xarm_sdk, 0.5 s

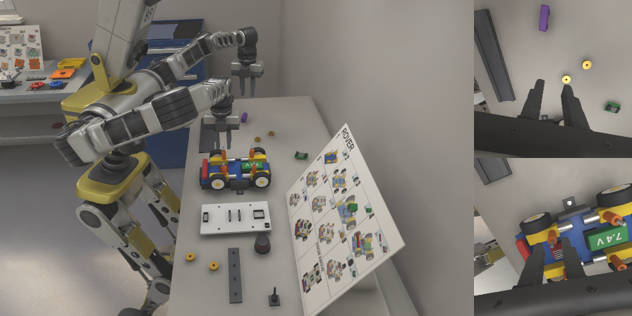R 320 97 113, 0 0 -100, 97 24 0, 25. L 330 360 181, 0 0 -100, 100 1 0, 26. Base. Camera 665 -789 753, -26 76 -59, 95 30 -3
right.set_servo_cartesian([320.1, 96.9, 112.5, -179.9, -0.1, 103.9])
right.set_gripper_position(192)
left.set_servo_cartesian([329.6, 360.2, 181.4, 179.9, 0.3, 90.8])
left.set_gripper_position(201)
base.move(0.0, 0.0, 0.0)

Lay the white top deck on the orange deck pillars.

right.set_servo_cartesian([366.6, -1.7, 124.8, -180.1, -0.3, 106.7])
right.set_gripper_position(362)
left.set_servo_cartesian([329.7, 359.9, 181.7, 179.9, 0.3, 90.8])
base.move(-0.1, 0.0, 0.0)
